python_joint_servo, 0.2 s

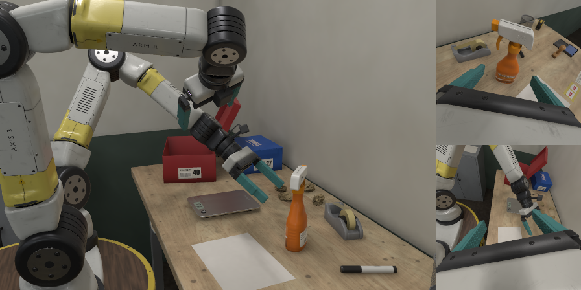R joints 7 -10 -4 106 42 87 57, 422 -78 1316, 11 78 -62, 93 15 35, 110. L joints 45 27 52 121 59 12 71, 640 36 1053, 54 -60 -60, -74 -67 0, 110. Camera 159 -941 1492, 30 91 -27, 95 -32 -2
right.servo_j([0.114, -0.182, -0.071, 1.844, 0.730, 1.518, 0.999])
right.gripper.move(0.110)
left.servo_j([0.784, 0.477, 0.909, 2.106, 1.029, 0.211, 1.233])
left.gripper.move(0.110)

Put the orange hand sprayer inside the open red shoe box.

left.servo_j([0.731, 0.594, 0.941, 2.079, 1.050, 0.075, 1.194])
